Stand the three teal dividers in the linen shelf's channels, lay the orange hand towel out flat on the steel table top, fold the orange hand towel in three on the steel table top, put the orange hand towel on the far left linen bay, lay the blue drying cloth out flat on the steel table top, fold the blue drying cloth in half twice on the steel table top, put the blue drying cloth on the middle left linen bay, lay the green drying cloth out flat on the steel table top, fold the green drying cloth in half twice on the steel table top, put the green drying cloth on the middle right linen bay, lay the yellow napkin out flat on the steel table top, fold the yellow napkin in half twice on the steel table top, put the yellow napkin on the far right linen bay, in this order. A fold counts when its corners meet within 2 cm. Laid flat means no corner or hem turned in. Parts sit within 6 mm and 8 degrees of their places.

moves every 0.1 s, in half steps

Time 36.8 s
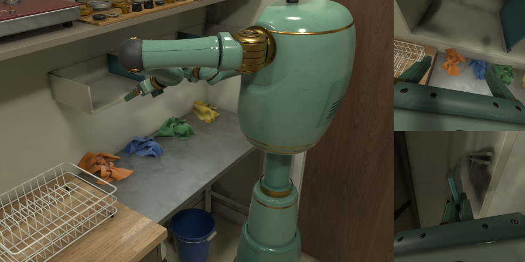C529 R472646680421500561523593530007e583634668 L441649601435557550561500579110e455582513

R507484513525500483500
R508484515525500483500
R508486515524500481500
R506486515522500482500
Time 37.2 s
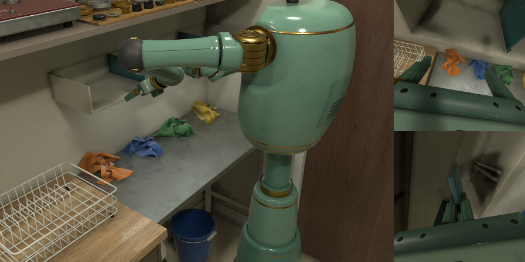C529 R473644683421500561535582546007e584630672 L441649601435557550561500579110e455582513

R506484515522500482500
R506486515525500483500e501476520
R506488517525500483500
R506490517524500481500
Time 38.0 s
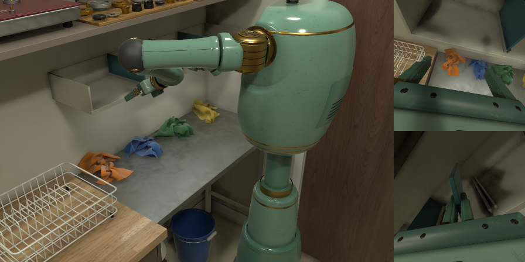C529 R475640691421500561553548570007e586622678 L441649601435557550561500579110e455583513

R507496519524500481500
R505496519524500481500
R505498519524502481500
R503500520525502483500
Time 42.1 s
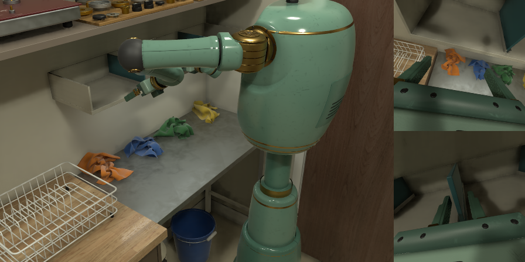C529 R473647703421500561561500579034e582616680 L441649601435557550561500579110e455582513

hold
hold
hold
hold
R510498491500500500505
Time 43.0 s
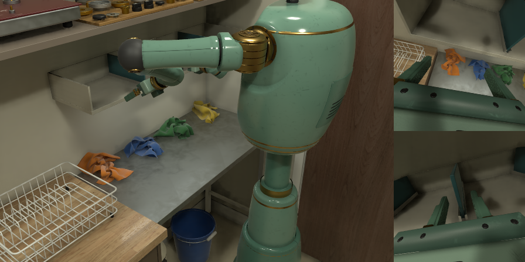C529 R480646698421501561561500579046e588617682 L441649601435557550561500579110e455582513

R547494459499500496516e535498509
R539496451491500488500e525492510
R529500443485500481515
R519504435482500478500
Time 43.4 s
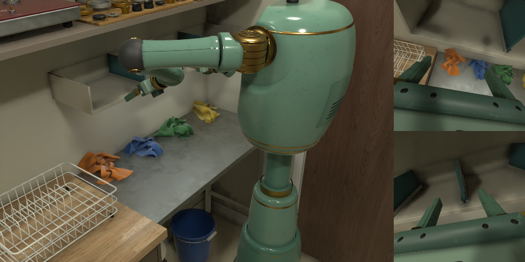C529 R489646687421511561561500579078e594616684 L441649601435557550561500579110e455583513

R509506432481500476511
R501506432481500476500
R494506436481500476510
R488506435481500476500
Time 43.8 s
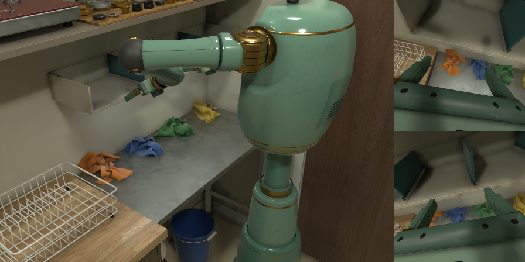C529 R490647673425533558561500579099e590618682 L441649601435557550561500579110e455583513

R482506437481500476507e448504482
R480506439482500478500
R480504445483500482504
R483504457488500485500
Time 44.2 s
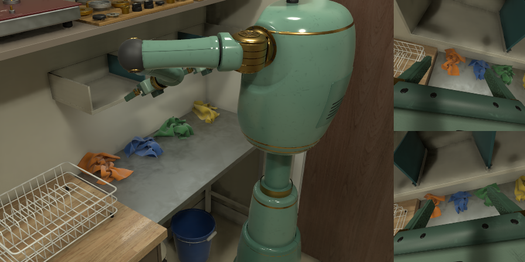C529 R486649660432552552561500579110e579619677 L441649601435557550561500579110e455583513

R486500469491500490500
R493498481495500495500
R499498494
hold
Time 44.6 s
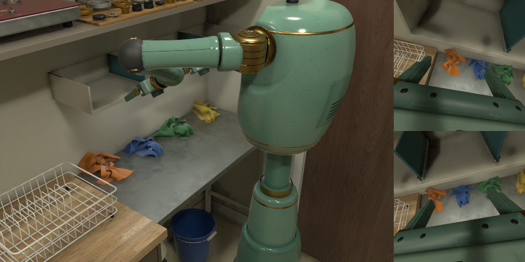C529 R484649656435557550561500579110e575620675 L441649601435557550561500579110e455583513

hold
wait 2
R500500500 L500500500
R500506500e500510498 L500506500e500516494
R500516500e501524498 L502516500e501534489
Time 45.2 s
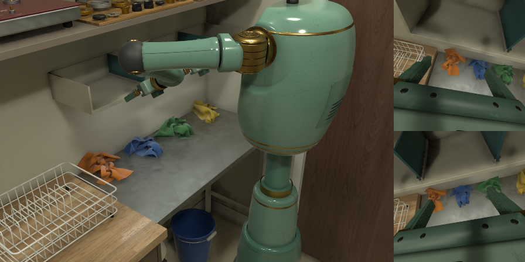C529 R484650656435557550561500579110e575621675 L441650601435557550561500579110e455584513

R500526500e501536498 L501526498e501546489
R500532500e501544498 L500534500e501554489
R502542500e501550496 L500542500e502560491
R502550500e503552495 L500550498e502564493
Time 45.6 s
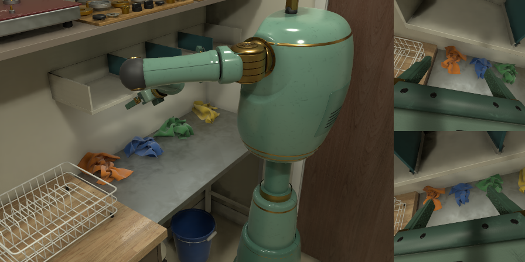C529 R484658656435557550561500579110e576630674 L441658601435557550561500579110e456595511

R500554500e503552495 L500554500e502566493
R500546500e501548496 L500544500500500500500e501558496
R502540500e501546498 L502540500e501552496
R502538500e501546498 L502540500e501550496
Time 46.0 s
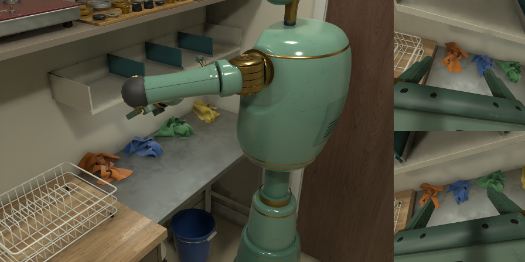C529 R484667656435557550561500579110e576641673 L440668601435558550561500579110e456608509

R502536500e500544498 L502538500e501548496
R500538500e500544498 L502540500e501548496
R500540500e500544498 L500538500e501548496
R502542500e500546498 L500540500e501550496
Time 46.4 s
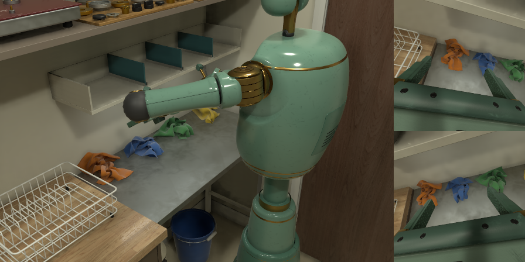C529 R484677656435557550561500579110e576650673 L440678601435558550561500579110e456619509

R501540498e500546498 L502540500e501548496
R500538500e498544499 L502538500e499548496
R500540500e498546499 L500540500e499550496
R500542500e500548498 L500542500e499552496
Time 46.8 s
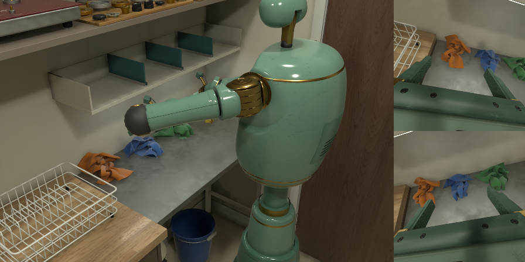C529 R484686656435557550561500579110e576660673 L441687601435558550561500579110e456630508

R500540500e500546498 L500540500e499550496
R502540500e500546498 L502540500e499550496
R502540500e500546498 L500540500e499550496
R500538500e498544500 L500538498e499548496
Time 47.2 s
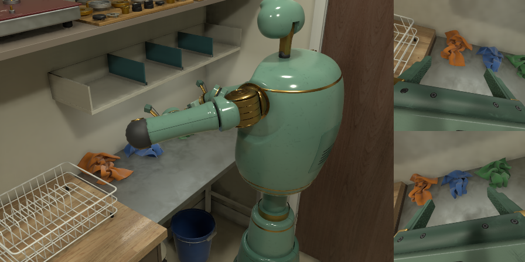C529 R484695656435557550561500579110e576671673 L441696601435558550561500579110e456641507

R500538500e498546499 L500540498e499550496
R502540500e500548498 L502542500e500552498
R502542500e500548498 L502540500e500552498
R500538500e498546499 L500536500e499550496
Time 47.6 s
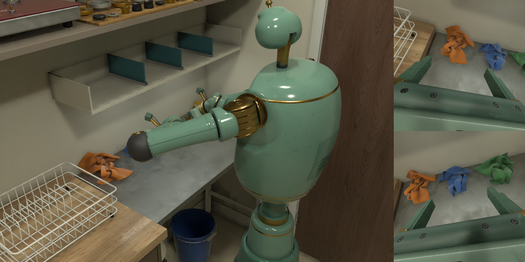C529 R484704656435557550561500579110e576681673 L441704601435558550561500579110e456652507

R500538498e498548499 L500540500e499552496
R500538498e498550499 L500538500e499554496
R502534500e498550499 L502532500e499552496
R502526500e496546499 L502526500e499548496
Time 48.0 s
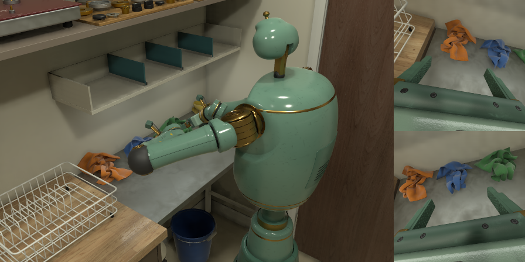C529 R484711656435557550561500579110e576691672 L441712601435558550561500579110e456663506

R500514500e497532497 L500514500e501536496
R500506500e499516496 L502506500e503522495
hold
hold
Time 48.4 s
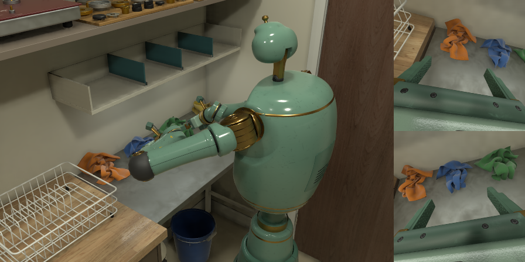C529 R484713656435557550561500579110e576696672 L441713601435557550561500579110e456668505

L500502500
hold
hold
B502501500
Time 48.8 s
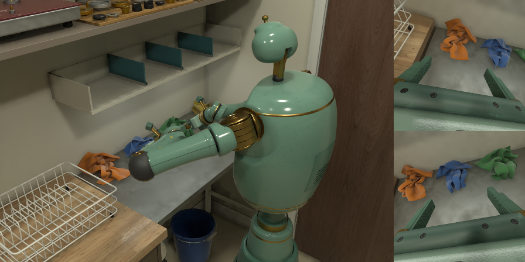C529 R484713656435557550561500579110e576696672 L441714601435558550561500579110e456668505

B506504500
B512508500
B517511500
B520513499
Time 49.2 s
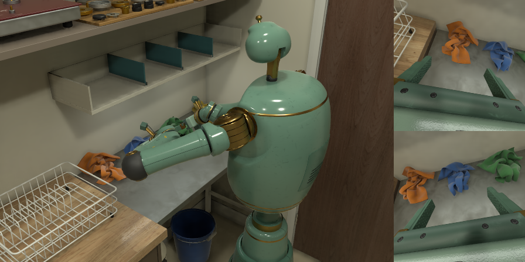C529 R477713656435557550561500579110e570696673 L434714601435558550561500579110e451668506

B523515499
B526517500
B527518500
B526517500
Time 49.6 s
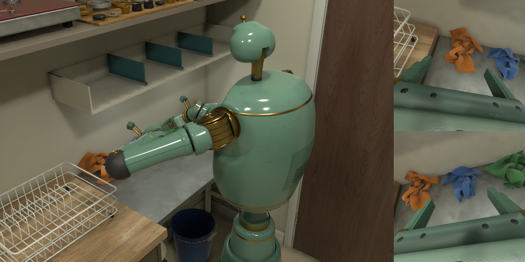C529 R464713658435557550561500579110e557696674 L420714603435558550561500579110e438668507

B524516500
B522514500
B518512500
B514509500
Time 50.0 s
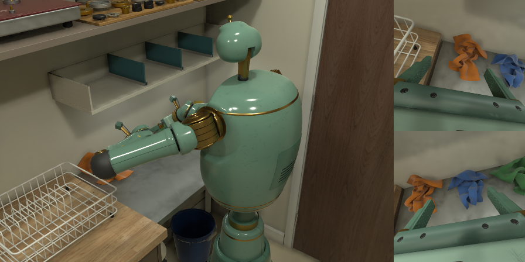C529 R453714659435557550561500579110e546696674 L410714604436558550561500579110e426668508

B509506500
hold
hold
R503500497500500500496
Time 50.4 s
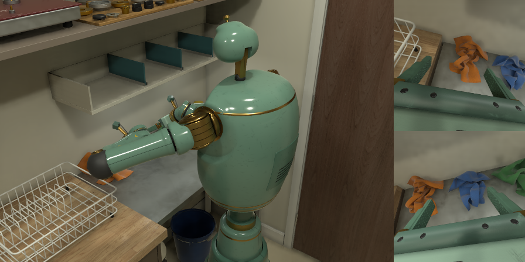C529 R452713659435557550561500579109e543696675 L408713604435557550561500579110e424668508

R493512489500498498500
R480526480497496495493
R473538468494496493500
R468546457494494491490
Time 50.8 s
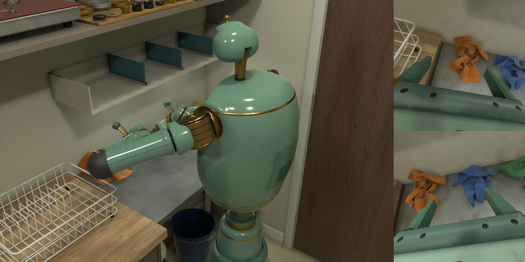C529 R447720653436561547559500581089e540697672 L408714604435558550561500579110e424668508

R464552449493492489500
R461556446493490489490
R461556446491490488500
R462554450491490488490
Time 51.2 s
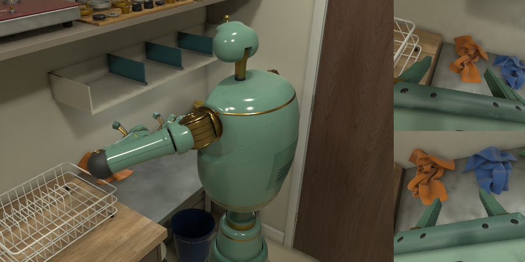C529 R439732642439569539554500584069e532698664 L408714604435558550561500579110e424668508

R466550457491490488500
R470548462493492489494
R469544469494494491500
R468542473494494493494
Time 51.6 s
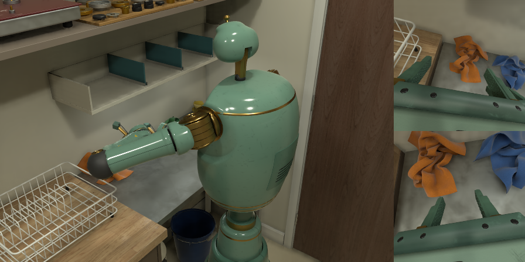C529 R432743634443576532549500587056e525698657 L408714604435558550561500579110e424668508

R465540478496494493500
R464538482497494495493
R462534489497496495500
R463532493497496495495
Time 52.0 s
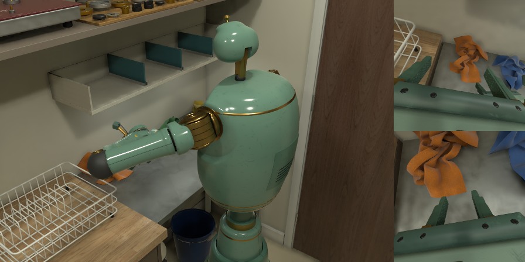C529 R424751631446579529546499589044e518696649 L408714604435558550561500579110e424668508

R464528497497496495500
R469520502497496495500
R476514502497496497500
R484508502498498499500
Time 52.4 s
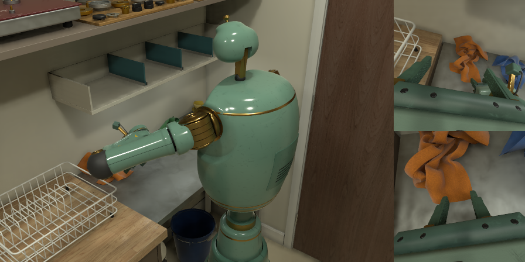C529 R417756631448581526544500590044e512693642 L408714604435558550561500579110e424668508

hold
R500500500500500500503
R502500501500500500500
R500498500500500500495
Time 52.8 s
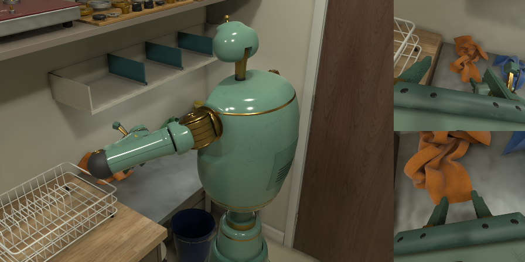C529 R417756631448582525544500590047e511692641 L408714604435558550561500579110e424668508

R500498500
hold
hold
R497510503
R491520504
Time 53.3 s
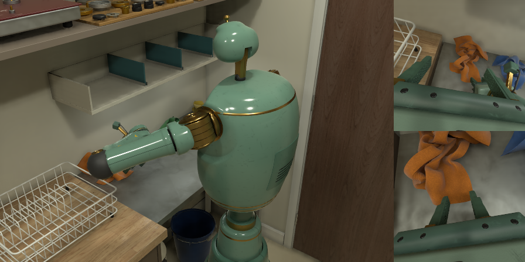C529 R417757631448582526544500590042e511692640 L408714604435558550561500579110e424668508

R488522503
R488520503
R491514504
R493508504
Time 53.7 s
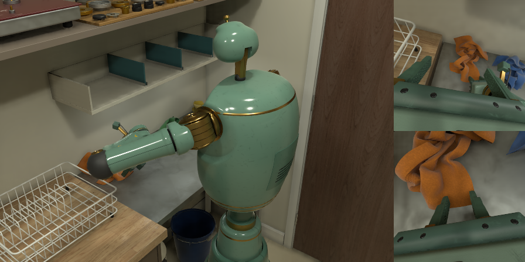C529 R414762632448582526544500590042e508691635 L408714604435558550561500579110e424668508

R494506501
R499506502
R498506500
R499508502
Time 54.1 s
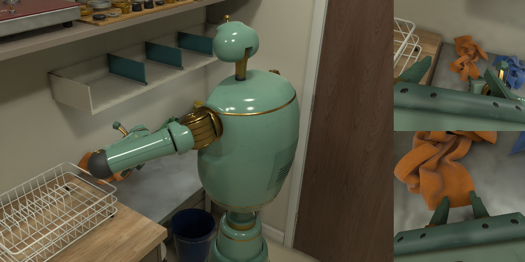C529 R413762632448582526544500590042e507690632 L409714604435557550561500579110e424668508

hold
hold
hold
R502508501500500498492
hold
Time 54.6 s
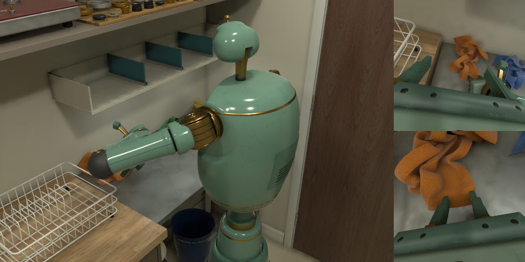C529 R413762632448582525544500590034e507690632 L409714604435557550561500579110e424668508

hold
hold
R503508503500500500494
hold
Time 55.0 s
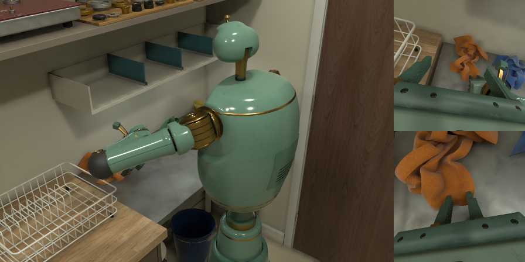C529 R413762632448581525543500590029e507690632 L408714604435557550561500579110e424668508

R503508503500500498494
hold
R502508501500500498493
hold
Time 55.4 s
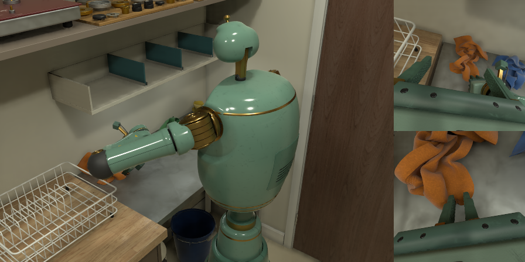C529 R413762632448581525543500590018e507690632 L408714604435557550561500579110e424668508

R502508501498502499492
hold
R502508501500500500493
hold
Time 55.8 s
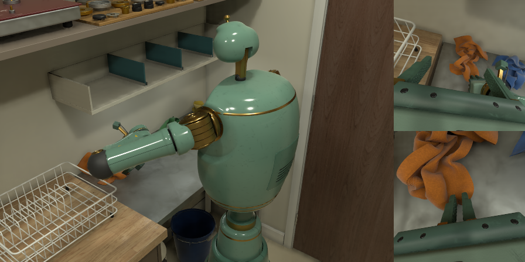C529 R412762632447581525543500590012e507690632 L408714604435557550561500579110e424668508

R503508503500500498494
R503508503500500498494
R504508501500500498494
hold
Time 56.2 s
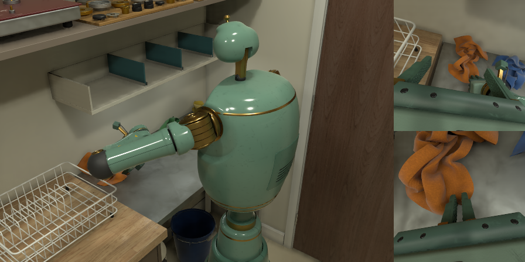C529 R412762632448581525543500590011e507690632 L408714604435558550561500579110e424668508

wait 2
R503506503
R503504503
R503500503
R503498503
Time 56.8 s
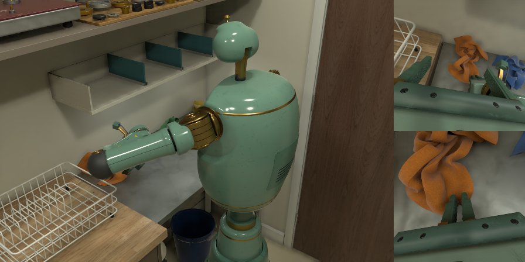C529 R413762632448582525543500590011e507690632 L408714604435558550561500579110e424668508

R505494503
R505492503
R507490502
R511488503
